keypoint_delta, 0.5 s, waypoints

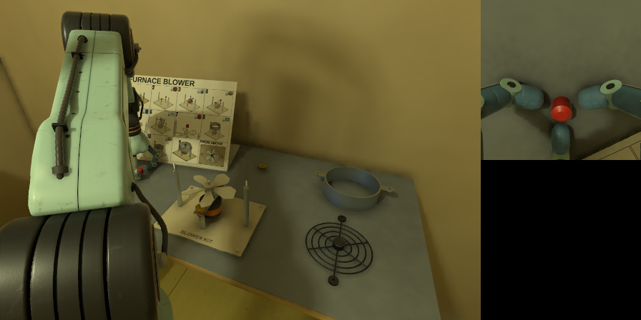R -338 523 763, 0 100 0, -14 0 99, 36, tips 0 -26 133, 22 13 133, -23 13 133. Base. Camera 526, 0 53 85, 100 0 0

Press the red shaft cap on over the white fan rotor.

R500500500497500525504500477t500510500i491495500m509495500 B500500500
